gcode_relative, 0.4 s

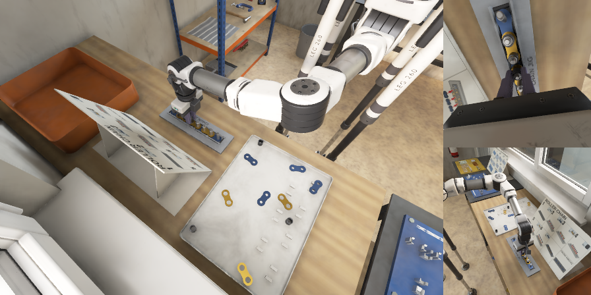R 586 -411 845, 0 -1 -100, -100 -1 0, 18. Base. Camera 928 -23 1473, -42 -30 -86, -58 81 0

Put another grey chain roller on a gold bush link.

G91 G1 X0.1 Y0.0 Z-4.3 A0.0 B0.0 C0.0 S31.9
